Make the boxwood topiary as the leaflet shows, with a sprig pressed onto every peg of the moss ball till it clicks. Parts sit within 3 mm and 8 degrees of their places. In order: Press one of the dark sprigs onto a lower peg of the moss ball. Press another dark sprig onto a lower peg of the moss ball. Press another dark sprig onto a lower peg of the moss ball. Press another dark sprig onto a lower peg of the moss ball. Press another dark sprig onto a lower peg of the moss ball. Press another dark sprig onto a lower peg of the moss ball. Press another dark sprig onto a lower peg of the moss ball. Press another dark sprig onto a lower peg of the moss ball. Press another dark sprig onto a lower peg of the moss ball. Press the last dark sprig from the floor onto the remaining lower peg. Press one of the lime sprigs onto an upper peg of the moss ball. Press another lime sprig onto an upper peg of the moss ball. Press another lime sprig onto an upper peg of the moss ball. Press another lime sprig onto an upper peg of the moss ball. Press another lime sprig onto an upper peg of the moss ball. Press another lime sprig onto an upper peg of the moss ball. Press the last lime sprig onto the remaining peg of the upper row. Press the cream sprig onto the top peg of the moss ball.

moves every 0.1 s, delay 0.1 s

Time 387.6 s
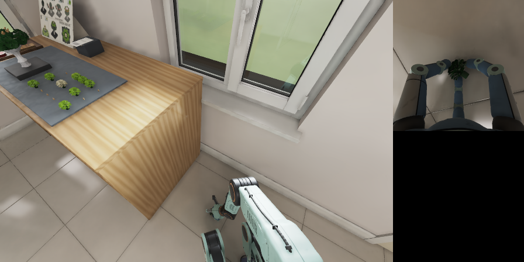C550 R526800321465592519593537494036t500474647i523512647m477513647e546655306 E488550

R500503499495516503500
R500503499495513503500
R500502500496511503500
R500501500497509502500
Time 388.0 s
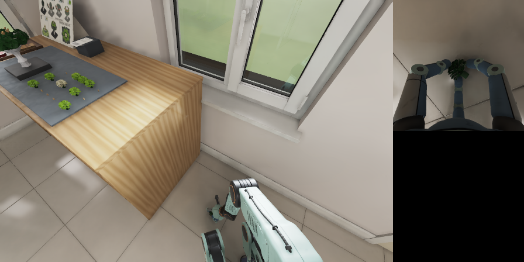C550 R526801321464591519587540472036t500474647i523512647m477513647e546656305 E488550

R500501500498506501500
hold
hold
hold
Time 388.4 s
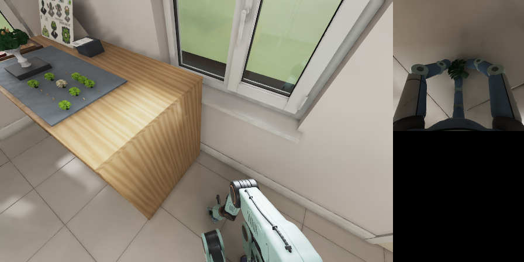C550 R526801321465591520585540467036t500474647i523512647m477513647e546657305 E488550

hold
R500500499
R500500498
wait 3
R501500500499500500500
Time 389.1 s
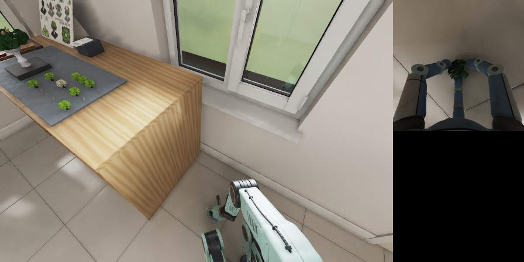C550 R526801320465591520585540467036t500474647i523512647m477513647e546657305 E488550

hold
hold
R501501500
R501502500
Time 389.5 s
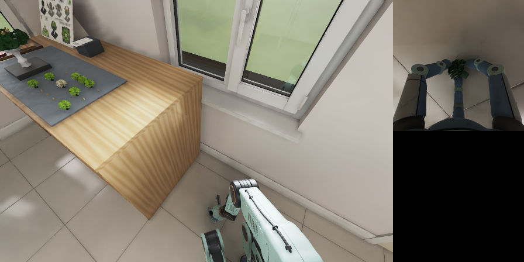C550 R526801320465592519585540466036t500474647i523512647m477513647e546657305 E488550

R500503500
hold
R500501500
R500501500
